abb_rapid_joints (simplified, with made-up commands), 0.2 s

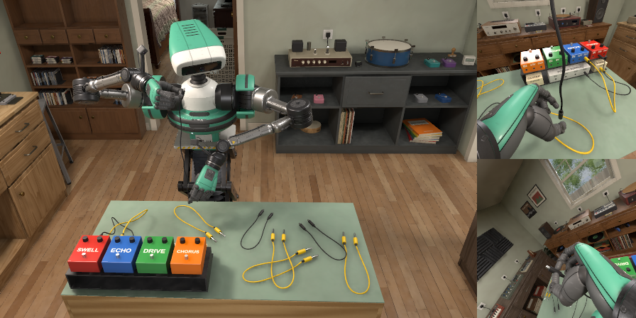R joints 125 49 -85 106 97 -34 99, 497 30 512, 0 96 -26, 100 0 0, 0, tips 18 35 106, 19 55 107, 6 45 63, -10 43 56, -22 42 51. L joints 103 48 -107 119 54 -43 101, 489 11 109, -4 -54 -84, -100 -1 5, 18, tips 15 -24 124, 15 -70 125, 6 -44 74, -10 -40 66, -22 -39 60. Torso joints 261. Base. Camera 1640 275 992, -85 -6 -53, -5 100 -3
T_ROB_R: MoveAbsJ [124.5,48.5,-84.5,105.6,97.3,-33.6,99.2], v10, fine, tool0;
T_ROB_R: g_MoveTo 0.0;
T_ROB_R: Set_thumb [18.1,35.2,106.4];
T_ROB_R: Set_index [19.3,55.4,106.8];
T_ROB_R: Set_middle [6.4,44.7,62.7];
T_ROB_R: Set_ring [-10.0,43.1,55.9];
T_ROB_R: Set_little [-21.9,42.1,50.6];
T_ROB_L: MoveAbsJ [103.3,48.2,-106.6,119.2,53.6,-43.4,101.2], v10, fine, tool0;
T_ROB_L: g_MoveTo 18.0;
T_ROB_L: Set_thumb [14.8,-23.8,124.0];
T_ROB_L: Set_index [15.3,-69.8,125.4];
T_ROB_L: Set_middle [6.4,-43.7,74.4];
T_ROB_L: Set_ring [-9.7,-40.1,66.1];
T_ROB_L: Set_little [-21.6,-39.4,60.0];
Set_torso [261.3];
Set_base [0.0,0.0,0.0];

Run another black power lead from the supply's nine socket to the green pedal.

T_ROB_R: g_MoveTo 0.4;
T_ROB_R: Set_thumb [19.4,42.3,103.4];
T_ROB_R: Set_index [19.9,49.4,103.7];
T_ROB_R: Set_ring [-10.1,43.3,55.9];
T_ROB_R: Set_little [-21.6,42.1,50.5];
T_ROB_L: MoveAbsJ [103.3,47.9,-106.5,119.0,53.2,-43.5,101.3], v20, fine, tool0;
T_ROB_L: g_MoveTo 21.1;
T_ROB_L: Set_thumb [15.2,-21.5,124.5];
T_ROB_L: Set_index [15.6,-71.8,125.9];
T_ROB_L: Set_middle [6.4,-43.7,74.5];
T_ROB_L: Set_ring [-10.5,-40.1,65.6];
T_ROB_L: Set_little [-21.5,-39.4,60.1];
